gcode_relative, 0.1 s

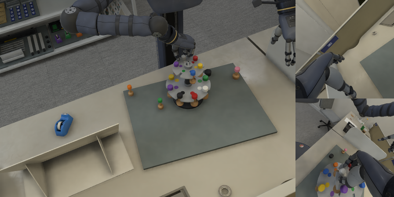R 399 -61 223, 0 0 -100, -13 99 0, 17, tips 15 24 124, 15 69 126, 7 44 68, -10 40 59, -21 39 54. L 570 250 302, 0 0 -100, -100 0 0, 96, tips 15 12 123, 21 -106 124, 4 -106 125, -13 -107 122, -28 -104 102. Camera 1249 -313 1045, -63 6 -77, 21 97 -10

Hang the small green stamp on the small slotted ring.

T1 G91 G1 X0.0 Y0.0 Z0.0 A0.0 B0.0 C0.0 S17.5
T1 M100 (middle) 0.0 0.1 1.4
